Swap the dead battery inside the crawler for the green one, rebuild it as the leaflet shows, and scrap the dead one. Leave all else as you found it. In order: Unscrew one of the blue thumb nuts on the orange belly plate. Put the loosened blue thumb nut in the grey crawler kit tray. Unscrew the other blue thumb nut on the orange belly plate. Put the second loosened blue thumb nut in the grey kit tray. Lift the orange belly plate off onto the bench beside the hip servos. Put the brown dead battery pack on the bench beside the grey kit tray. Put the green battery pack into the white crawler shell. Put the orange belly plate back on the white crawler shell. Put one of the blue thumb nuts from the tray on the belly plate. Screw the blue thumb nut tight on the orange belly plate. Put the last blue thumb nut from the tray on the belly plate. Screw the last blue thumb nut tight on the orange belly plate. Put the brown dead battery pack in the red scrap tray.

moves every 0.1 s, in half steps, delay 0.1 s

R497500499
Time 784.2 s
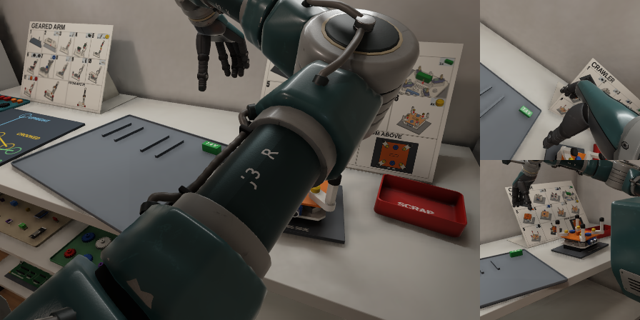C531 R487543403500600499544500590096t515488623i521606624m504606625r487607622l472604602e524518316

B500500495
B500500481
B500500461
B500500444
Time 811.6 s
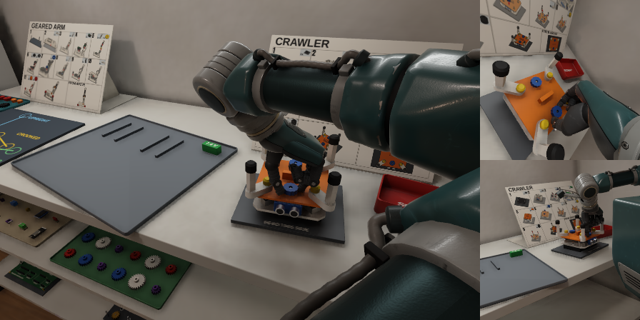C531 R521575348500600500598500519012t515527624i515564625m507544573r490540565l479539559e542516275

R496498501500426500500m500500497r500500497
R496500501500392500500t501512497i502488497m500500497r500500497l501500498
R497498499500380500500m500500497l501501498
R496498500500382500500t501513496i502486496m500500497r500500497l500501498
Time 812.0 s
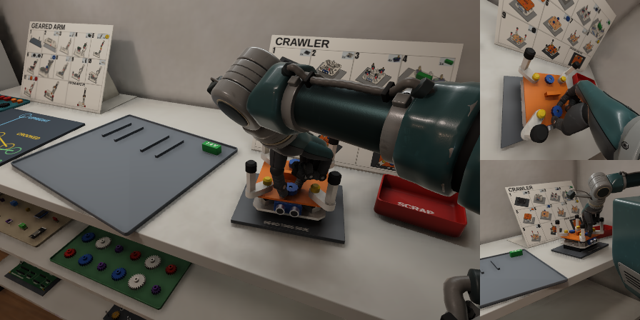C531 R521575348500600499573501568010t516529624i516564625m507544569r490540561l479539555e548519264

R496500501500390500500m500500497l500500498
R496500501503398501500i502485495m500500497r500501497l500500498
R496498501501404502500t500513497m500500497l500501498
R496498501501406502500e506532489
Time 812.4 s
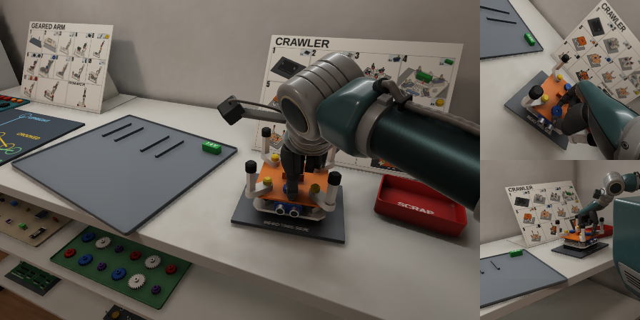C531 R521575348501600499506501600010t516529624i515564625m507544565r490540558l479540553e553528249

R496498501501406502500m500501498r500501498l500501499e504544511
R496498501500400500500e502576538
R498500501500394500500e496582560
R497500499501416502500t500514496r500502499l500501499
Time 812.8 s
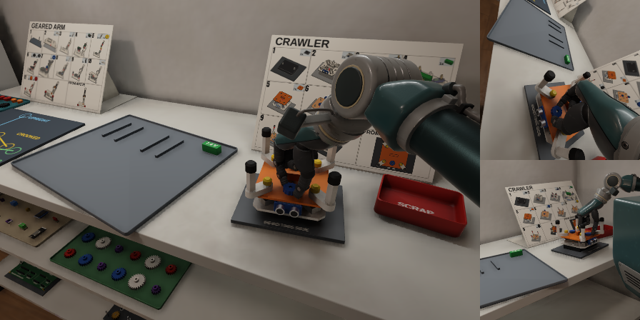C531 R521575348500600499442501581011t516528624i516564625m507545563r490541556l478541551e554537251

R497498499501458502500
hold
hold
hold
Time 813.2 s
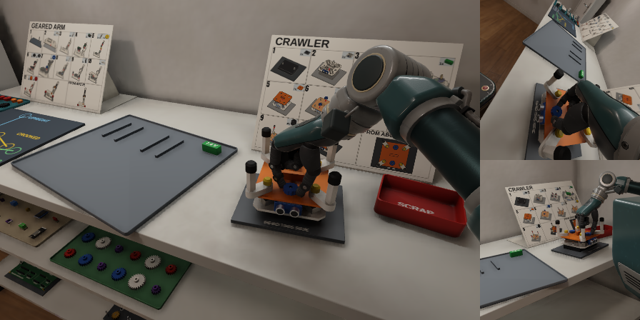C531 R521575348499600500421500562011t515529624i516564625m507545563r490543556l478542551e553544258

hold
R497498499501512497500t500510497i502490497
R496498501501528497500t500503499i500497499
R497496499499558498500t500499500i500501500
R497496499500584500500t501499500i500501500
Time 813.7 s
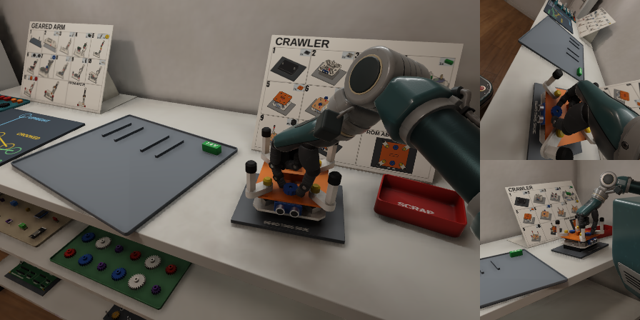C531 R521575349500600500430500572012t514528624i516564625m507545563r490543556l478542551e553543254

R497494499500598500500t501498500i500502500
R496496500500598500500t501498500i500502500
R496496500502598499500
R497498499502600499500t500498500m500500501r500499501l500499501
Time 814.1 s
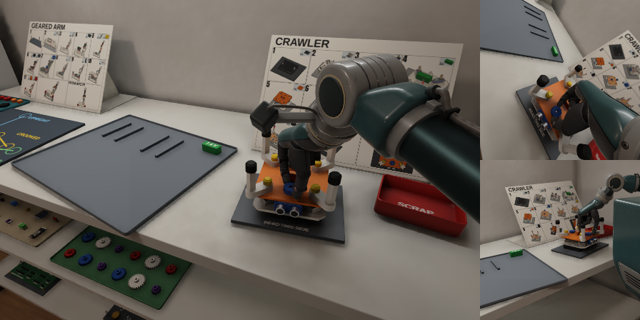C531 R521574348500600499490501599015t515526624i516567625m507545563r490543556l478542551e554537249

R497498499502604499500i500501500m500499505r500498504l500498503
R498500501500610500500i500501500m500498507l501498505
R496500501500618500500i500502500m500499507r500499507l500499503
R496502500500624500500m499500506r500499505l501499505e466472604
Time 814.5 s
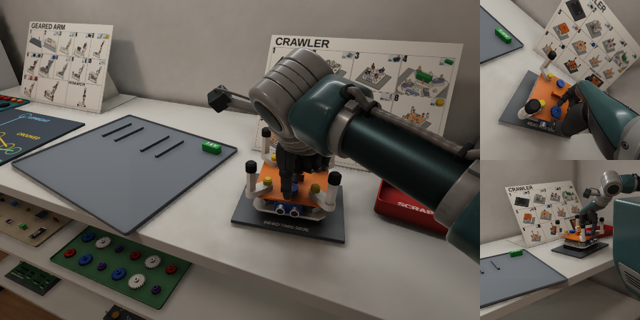C531 R521574348500600500552500586017t515524624i516568625m507544567r490541559l478540553e552533256

R496504500497626499500r500500504e453438603
R497504497497600499500l501499504e451424578
R499498498499554496500i499500500m500500501r500500502
R499500496497518499500m500500501
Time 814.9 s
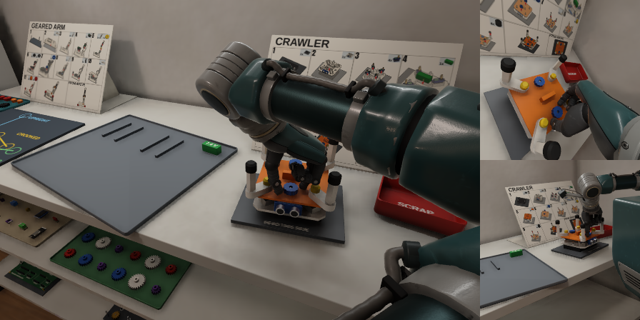C531 R521574348500600500598500521018t515524624i516570625m506543573r490541564l479539558e544522275

hold
hold
Rt500504500i500496500e497490499
R496500500500498500500
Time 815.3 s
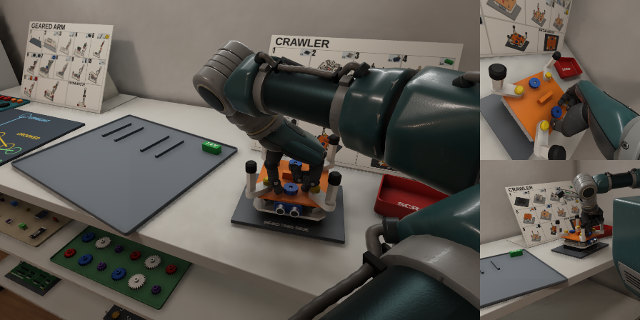C531 R521575348500600500599500513018t515524624i515570625m506543574r490540566l479539560e543521276

R496498501500494500500i500496500e497480493
R498498501500492500500t500504500i500496500e497482493
R497498499500486500500t500499500i500496500e503488486
R497500499500474500500i500498500
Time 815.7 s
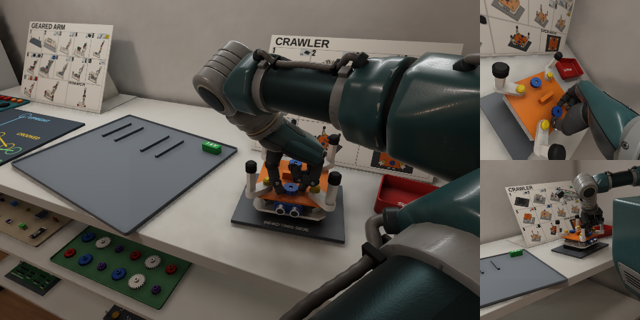C531 R521575348500600500599500517013t515527624i515566625m506543574r490540566l479539560e542517276

R498500501500436500500t500505499i501495499l500500499
R496500501500400500500t501512497i502490497m500500497r500500497l500500498
R497500499500382500500t501516496i502486495l501500497
R497500499500380500500m500500497
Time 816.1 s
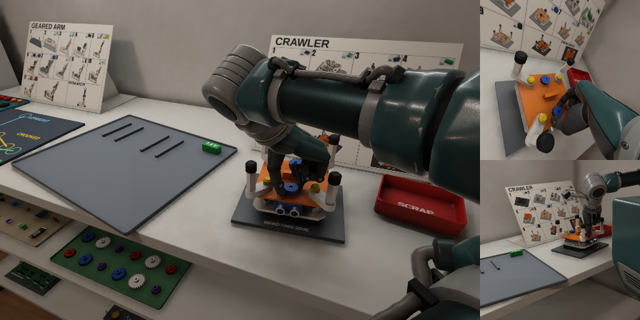C531 R521575348500600499584501555011t516528624i516565625m506543573r490540565l479539559e547519266

R498500501500386500500i502486496m500500497r499500497l501501497
R496498501503396501500m500500497
R498498501503402501500m500500497r500500497l500500498
R498500501501404502500m500500497r500501497l500500498
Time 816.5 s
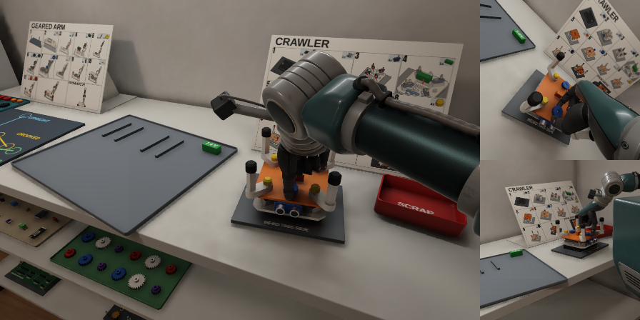C531 R521575348500600499511501599010t516529624i516564625m506543569r490540561l479540555e553529248

R499498503501406502500
R497498503501402502500m500500497r500501497l500501498e503566529
R497498503501396502500e498584555
R496500501501408502500
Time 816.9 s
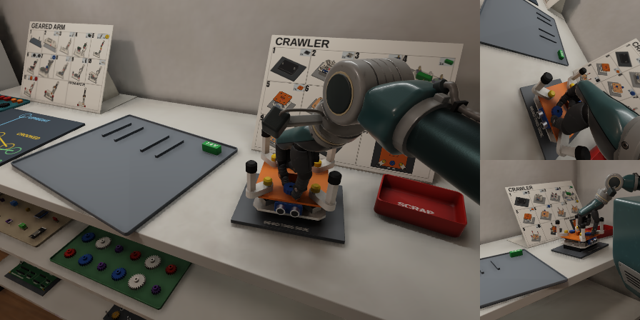C531 R521575348501600499454501589010t517529624i516564625m506543566r490541558l479540553e554536250

R496500501501446502500t499515496m500501498r499501499l500501499
R496498500500480500500
R497498499
hold
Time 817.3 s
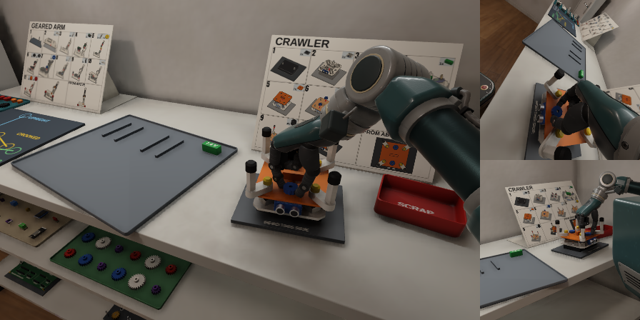C531 R521575349500600500421500562010t517529624i516564625m506544563r490542557l478541552e553544258

R498498501498506501500t499509498i501491498
R498498501500516500500t500501500i500498500
R497498499500536500500t500499500i500501500
R497498499499566498500t500499500i500502500
